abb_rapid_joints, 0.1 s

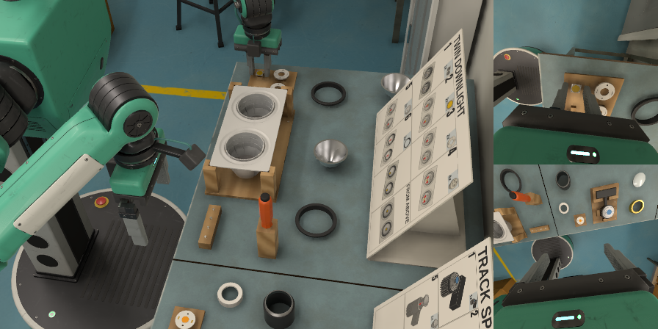R joints 110 75 -78 116 -70 115 -134, 432 -407 1119, 0 0 -100, 0 -100 0, 110. L joints 90 62 -104 124 -98 78 -32, 461 284 825, 0 0 -100, 100 -8 0, 30. Torso joints 560. Base. Camera 738 -957 1868, -18 65 -74, 98 19 -6
T_ROB_R: MoveAbsJ [110.1,75.1,-78.4,115.9,-70.4,115.0,-134.3], vmax, fine, tool0;
T_ROB_R: g_MoveTo 110.0;
T_ROB_L: MoveAbsJ [89.9,62.4,-104.5,123.8,-98.3,77.8,-32.0], vmax, fine, tool0;
T_ROB_L: g_MoveTo 30.3;
Set_torso [560.0];
Set_base [0.0,0.0,0.0];

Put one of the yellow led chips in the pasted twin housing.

T_ROB_L: MoveAbsJ [89.8,62.4,-104.6,124.0,-98.9,77.8,-31.8], vmax, fine, tool0;
T_ROB_L: g_MoveTo 27.3;
Set_base [0.0,0.1,0.0];
